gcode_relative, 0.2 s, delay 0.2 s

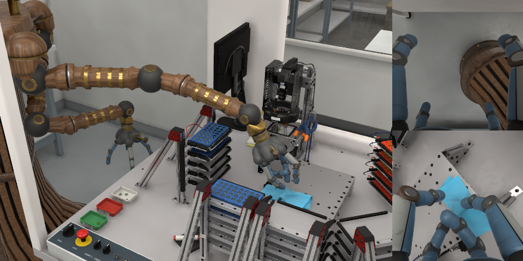R 943 -704 961, 39 -36 -85, -59 61 -53, 4, tips 0 -47 179, 22 0 178, 0 -23 137, -22 0 178. L 440 13 687, 0 0 -100, 0 -100 0, 195, tips 0 110 179, 110 0 179, 0 -110 179, -110 0 179. Camera 319 -1954 1950, 20 85 -49, 97 -23 -1

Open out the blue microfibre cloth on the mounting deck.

T1 G91 G1 X-1.0 Y-1.5 Z-8.6 A0.0 B0.0 C0.0 S0.4
T1 M100 (middle) 0.0 -0.1 -3.4
